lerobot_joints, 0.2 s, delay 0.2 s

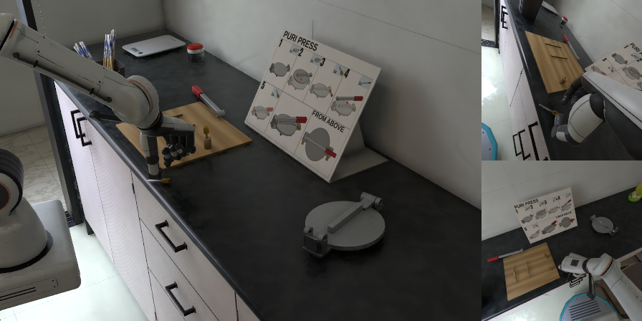R joints 6 -11 139 37 48 -104, 444 83 38, 0 0 -100, 64 77 0, 13, tips 25 42 155, 25 91 157, 9 61 106, -14 57 94, -31 56 85. Torso joints 425. Base. Camera 184 -1232 798, 29 82 -49, 93 -36 -6
{"j1.pos": 6.2, "j2.pos": -11.3, "j3.pos": 139.0, "j4.pos": 37.0, "j5.pos": 48.1, "j6.pos": -104.2, "grip.pos": 9, "thumb_x.pos": 24.6, "thumb_y.pos": 41.9, "thumb_z.pos": 154.8, "index_x.pos": 25.1, "index_y.pos": 90.6, "index_z.pos": 156.6, "middle_x.pos": 8.9, "middle_y.pos": 61.5, "middle_z.pos": 105.5, "ring_x.pos": -14.4, "ring_y.pos": 57.2, "ring_z.pos": 93.9, "little_x.pos": -30.6, "little_y.pos": 55.7, "little_z.pos": 84.9, "t1.pos": 424.9, "forward.pos": 0.0, "left.pos": 0.0, "turn_left.pos": 0.0}

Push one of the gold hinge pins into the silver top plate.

{"j1.pos": 6.2, "j2.pos": -10.9, "j3.pos": 139.2, "j4.pos": 37.6, "j5.pos": 47.7, "j6.pos": -104.8, "grip.pos": 9, "thumb_x.pos": 24.1, "thumb_y.pos": 42.1, "thumb_z.pos": 154.5, "index_x.pos": 25.0, "index_y.pos": 90.6, "index_z.pos": 156.6, "middle_x.pos": 8.1, "middle_y.pos": 61.6, "middle_z.pos": 105.2, "ring_x.pos": -14.7, "ring_y.pos": 57.3, "ring_z.pos": 93.6, "little_x.pos": -29.9, "little_y.pos": 55.3, "little_z.pos": 84.1, "t1.pos": 424.9, "forward.pos": 0.0, "left.pos": 0.1, "turn_left.pos": 0.0}
